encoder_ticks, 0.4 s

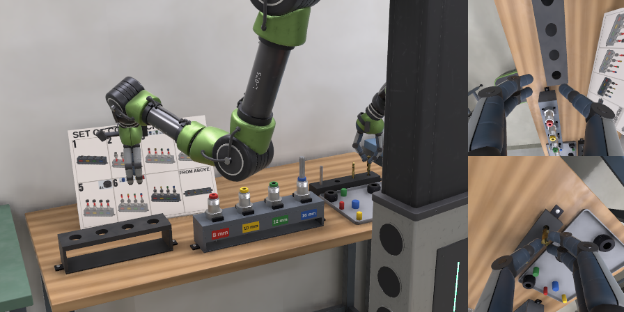R joints 32 28 48 41 -65 99, 596 -462 910, 0 0 -100, -82 -57 0, 6, tips 0 -13 146, 12 12 147, -12 7 147. L joints 23 12 98 28 -81 137, 559 367 1057, -1 0 -100, 92 -39 0, 41, tips 0 29 145, 12 -28 147, -12 -29 147. Torso joints 821. Base. Camera -957 954 1690, 81 -47 -35, -51 -86 -3
2409,2369,2597,2514,1312,3174,6,0,-13,146,12,12,147,-12,7,147,2309,2179,3162,2365,1131,3605,41,0,29,145,12,-28,147,-12,-29,147,821,0,0,2048

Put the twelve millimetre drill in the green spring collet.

2409,2370,2597,2514,1312,3173,0,0,-4,143,12,3,145,-12,5,145,2309,2179,3162,2365,1131,3605,41,0,29,145,12,-29,147,-12,-30,146,821,0,0,2048
